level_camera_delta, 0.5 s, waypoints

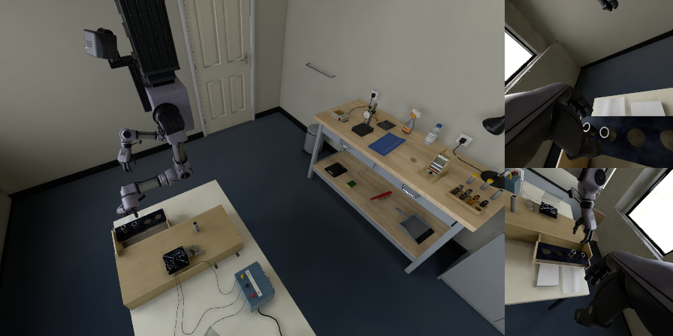R -817 1101 1119, 0 100 0, -9 0 -100, 52, tips 15 13 124, 24 80 125, 5 80 125, -11 40 66, -27 38 60. L -743 1203 813, 0 100 1, 90 0 -43, 52, tips 15 -13 124, 24 -80 125, 5 -80 126, -11 -40 66, -27 -37 60. Base. Camera 2192, -1 71 71, 100 1 0

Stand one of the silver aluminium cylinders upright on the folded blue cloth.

R500500500500500500499t500499500i500500500m500499500r500501500l500500500 L475554501499500501501t500499500i500501500m500500500r500500500l500500499
